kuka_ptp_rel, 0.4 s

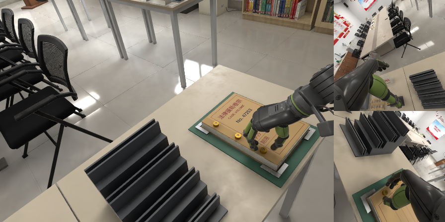R joints -16 84 -20 136 -152 44 -127, 328 -290 60, 0 -1 -100, 96 27 0, 29, tips 15 25 124, 24 69 125, 6 69 125, -10 40 66, -21 39 60. L joints 112 7 -53 69 61 -115 50, 515 29 540, 0 0 -100, -100 0 0, 96, tips 15 12 123, 21 -106 124, 4 -106 125, -13 -107 122, -28 -104 102. Torso joints 429. Camera 270 132 567, 49 -57 -66, -83 -53 -16

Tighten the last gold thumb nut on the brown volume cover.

R: PTP_REL {A1 -0.38, A2 2.47, A3 -0.29, A4 -0.51, A5 1.14, A6 -4.08, A7 -2.07}
R: GRIP(30.3)
R: SET_thumb({thumb_x 0.3, thumb_y -1.2, thumb_z 0.0})
R: SET_middle({middle_x 0.0, middle_y 1.2, middle_z 0.1})
